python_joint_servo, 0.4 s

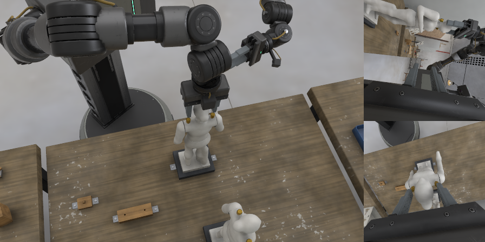R joints 131 -2 -120 77 -70 46 18, 546 -40 411, 0 -1 -100, 52 85 -1, 61. L joints 62 63 -75 102 -18 61 -32, 460 213 320, -19 -98 1, -5 2 100, 30. Torso joints 705. Base. Camera 793 -386 1149, -31 34 -89, 71 70 2
right.servo_j([2.287, -0.037, -2.086, 1.352, -1.223, 0.809, 0.321])
right.gripper.move(0.061)
left.servo_j([1.087, 1.101, -1.305, 1.785, -0.320, 1.070, -0.551])
left.gripper.move(0.030)
torso.move(0.705)
base.move(0.000, 0.000, 0.000)

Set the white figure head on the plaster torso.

right.servo_j([2.322, -0.052, -2.100, 1.316, -1.244, 0.861, 0.285])
left.servo_j([1.086, 1.102, -1.305, 1.786, -0.320, 1.070, -0.552])
